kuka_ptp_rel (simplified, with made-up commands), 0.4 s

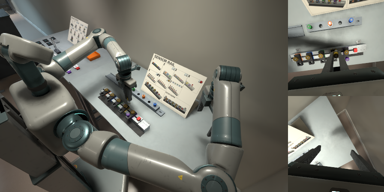R joints 103 70 -79 100 -81 112 -108, 525 -499 244, 0 0 -100, -65 -76 0, 128. L joints 100 9 -88 117 100 -89 108, 425 -56 147, 1 0 -100, 0 -100 0, 20. Torso joints 654. Base. Camera 52 -587 814, 49 51 -71, 71 -70 -1

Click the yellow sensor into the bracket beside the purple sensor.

R: PTP_REL {A1 -0.04, A2 -0.07, A3 -0.03, A4 -0.12, A5 -0.04, A6 -0.03, A7 -0.06}
L: PTP_REL {A1 -1.54, A2 -0.21, A3 -1.45, A4 7.45, A5 -2.47, A6 1.89, A7 7.39}
L: GRIP(0.0)
